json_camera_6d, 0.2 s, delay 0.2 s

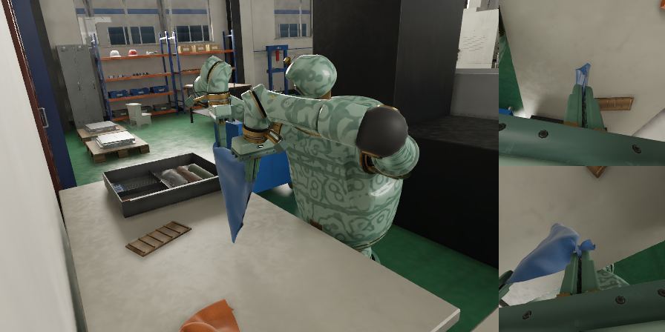R -82 -69 1005, 6 95 32, -27 -29 92, 2. L 5 29 881, -9 84 54, -85 22 -48, 3. Base. Camera 570, -7 -94 -32
{"right": {"position": [-0.082, -0.069, 1.005], "rotation": [-0.960, 0.144, -0.239, -0.272, -0.293, 0.917], "gripper": 0.002}, "left": {"position": [0.005, 0.029, 0.881], "rotation": [0.518, 0.503, -0.692, -0.851, 0.222, -0.476], "gripper": 0.003}, "base": [0.000, 0.000, 0.000]}

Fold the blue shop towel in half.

{"right": {"position": [-0.081, -0.080, 0.989], "rotation": [-0.995, 0.083, -0.050, -0.074, -0.317, 0.946], "gripper": 0.000}, "left": {"position": [-0.007, 0.051, 0.891], "rotation": [0.490, 0.666, -0.563, -0.851, 0.225, -0.474], "gripper": 0.000}, "base": [0.000, 0.000, 0.000]}
